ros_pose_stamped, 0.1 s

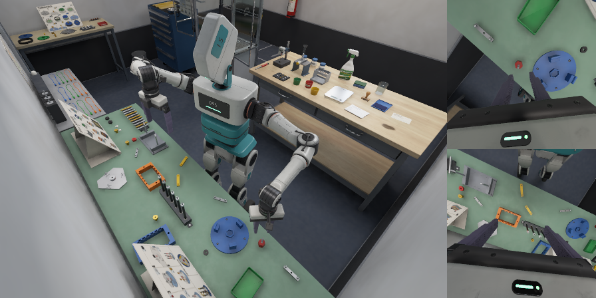R 428 -106 1235, 0 0 -100, 0 100 0, 128. L 480 505 978, -1 0 -100, 63 -78 0, 44. Base. Camera 952 636 1935, -57 -41 -71, -58 82 0
right_pose: {position: {x: 0.4277, y: -0.1061, z: 1.2351}, orientation: {x: 0.000, y: 1.000, z: 0.000, w: 0.000}}
right_gripper: {position: 0.1280}
left_pose: {position: {x: 0.4804, y: 0.5053, z: 0.9779}, orientation: {x: -0.942, y: -0.335, z: 0.002, w: 0.001}}
left_gripper: {position: 0.0440}
base: {forward: 0.0000, left: 0.0000, turn_left: 0.000}

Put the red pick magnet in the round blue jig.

right_pose: {position: {x: 0.4277, y: -0.1062, z: 1.2351}, orientation: {x: 0.000, y: 1.000, z: 0.000, w: 0.000}}
left_pose: {position: {x: 0.4850, y: 0.5196, z: 0.9549}, orientation: {x: -0.935, y: -0.356, z: -0.001, w: -0.001}}
